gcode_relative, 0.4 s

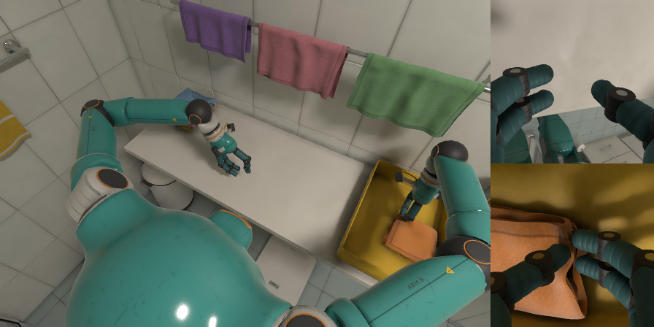R 560 -342 901, -22 -5 -98, 98 3 -22, 2, tips 0 -11 144, 12 8 145, -12 10 145. L 385 143 952, 11 -48 -87, 18 -85 49, 30, tips 0 24 145, 12 -23 147, -12 -23 147. Base. Camera -23 -189 1667, 48 37 -79, 58 -81 -2

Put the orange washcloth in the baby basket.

T1 G91 G1 X2.0 Y-1.1 Z-1.1 A-0.2 B0.3 C0.0 S0.0
T2 G91 G1 X0.0 Y0.0 Z0.0 A0.0 B0.0 C0.0 S29.7
